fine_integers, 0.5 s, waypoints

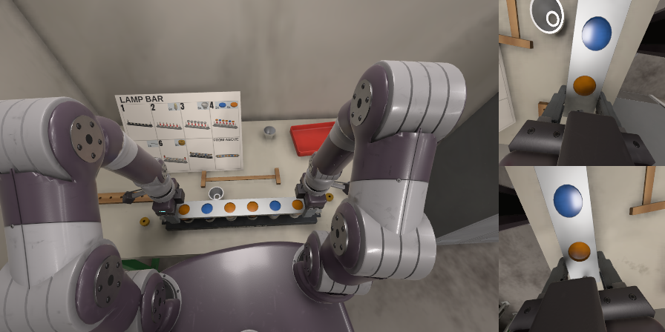R 261 -243 91, 1 0 -100, 99 -14 1, 56. L 319 163 89, -1 0 -100, -99 14 1, 56. Base. Camera 11 -13 741, 55 -10 -83, -19 -98 0
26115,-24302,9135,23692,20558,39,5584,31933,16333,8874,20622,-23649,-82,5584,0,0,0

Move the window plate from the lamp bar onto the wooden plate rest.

26347,-24354,12254,23657,20597,42,4571,32176,16274,11959,20644,-23631,-96,4580,12,-6,3
